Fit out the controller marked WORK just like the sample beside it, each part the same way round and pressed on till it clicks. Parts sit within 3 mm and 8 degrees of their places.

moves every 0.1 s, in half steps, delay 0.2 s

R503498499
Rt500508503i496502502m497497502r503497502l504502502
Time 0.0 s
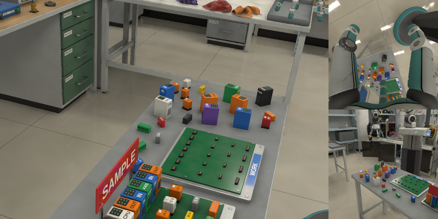C527 R639595653500600500492500400158t500410647i585472647m553573647r447573647l415472647e689463597

Rt500537510i482508507m488484507r512485507l518508507
Rt500569507i461516510m475467510r526467510l538517510
Rt500590489i451520507m469458507r533459507l549521507
Rt500576476i455517502m472462502r530462502l545519502
Rt500544479i472510499r518477499l528512499
Ri492503499m496495500r505494500l508504499
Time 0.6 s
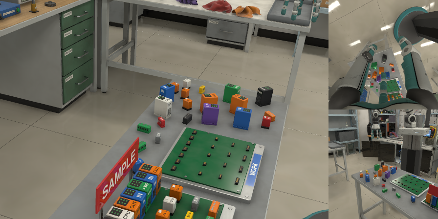C527 R639595653500600500492500400072t500478655i553486657m532545656r469545657l446487657e689463596

Rt500505496i499500499m498498499r501498499l499500500
Rt500497502i491502491m496495492r503495491l507500492
Rt500487509i493499475m496493473r504492474l508498474
Rt500481512i499497458m499498459r499498459l506496458
Rt500486509i504496465m504504463r496503464l494494462
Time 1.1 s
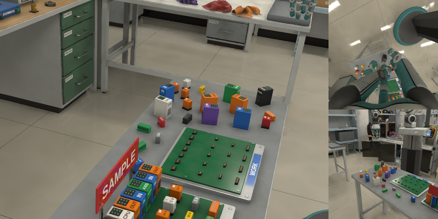C527 R639594653500600500492500400033t500521634i525496654m515521654r487522654l473497655e689463596

Ri508496481m502506479r497506476
Rt500495502m502503491r497504493
Rt500497501i504498497m502503497r498503497
Rt500495502i502499497m500500499r500500499l499499499
Rt500486505m496495502r504494502
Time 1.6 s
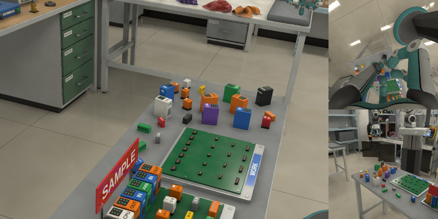C527 R639594653500600500492500400020t500504645i524492612m515520611r485521610l476493609e689463596

Rt500486505r504495502
Rt500485504m496495502r504494502
Rt500485503m496494502r504494502
Rt500485502m496494501r504494502
Rt500485502m496494501r504494501
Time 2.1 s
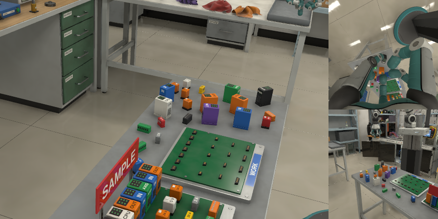C527 R639594653500600500492500400019t500487651i526492609m512516611r488516612l475492608e689463596

Rt500489500m496495501r505494501
Rt500495499m497497502r503496502
Rt500501498m498498503r502498503
Rt500505497m498500504r501500504
Rt500506497m499500505r501500504
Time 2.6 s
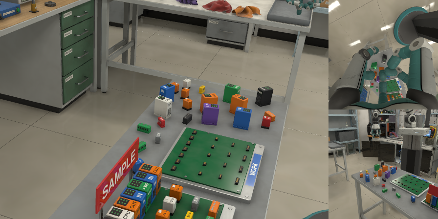C527 R639594653500600500492500400020t500468653i526492609m507508615r493508616l475492608e689463596

Rt500506497m499501505r501501505
Rt500506496m500501505r501501505
Rt500506496m500502505r500501505
Rt500504497m501502505r500501505
R503498499m501502505r499502505
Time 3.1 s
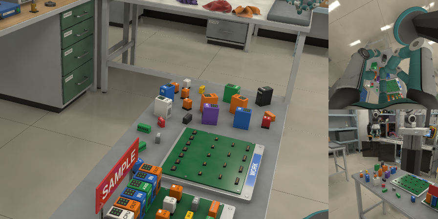C527 R639594653500600500492500400015t500476648i526492609m507509623r493509624l475492608e689463596

Rm501502505r499502505
Rm501502505r498502505
Rm501502505r498503505
Rm502502505r498503505
Rt500499500m502503505r498503505
R503506499m502503505r498503505e500508500
R503518499m502503505r498503504e500520500
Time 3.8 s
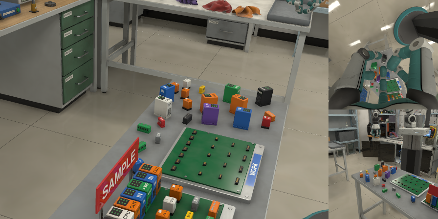C527 R639594653500600500492500400020t500480645i526492609m510513635r490514636l475492608e689463596

R503532499m502503504r498503504e500532500
R500542500m503503504r498503504e499540502
R500550500m503504504r497504504e496544505
R500546500m503504504r497504504e497542503
R503540499m502504504r498503503e500540500
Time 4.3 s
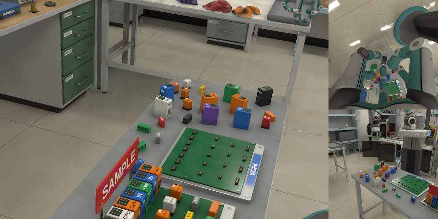C527 R639603653500600500492500400029t500479645i526492609m514518642r486519643l475492608e689470597

R503536499m502503503e501540498
R503536499e501540498
R503538499t500499501e500540500
R503538499t500498502e500540500
R501540498e500540500
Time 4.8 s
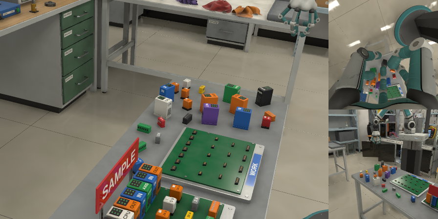C527 R639615653500600500492500400035t500479645i526492609m517523647r483523646l475492608e688482597

R500538500e500540500
R502538501e500540500
R503538499e501540498
R503536499e501540498
R501528498e504536495
